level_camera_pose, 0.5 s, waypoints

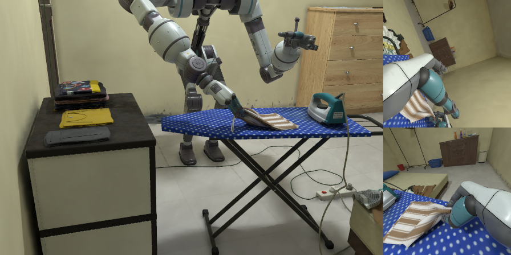R 202 444 1335, 63 76 16, 25 0 -97, 0, tips 23 44 153, 25 68 153, 9 55 78. L 460 178 1580, -66 -14 -74, -72 -16 68, 119, tips 21 13 152, 30 -130 154, 6 -130 154. Camera 1082, 1 36 93, 100 -2 0
R551611584563576516525500403000t500500500i500500500m500500500 L615545645434486426428484568119t500500500i500500500m500500500

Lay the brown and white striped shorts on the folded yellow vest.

R554595585562577516525500403000t500522492i503481493
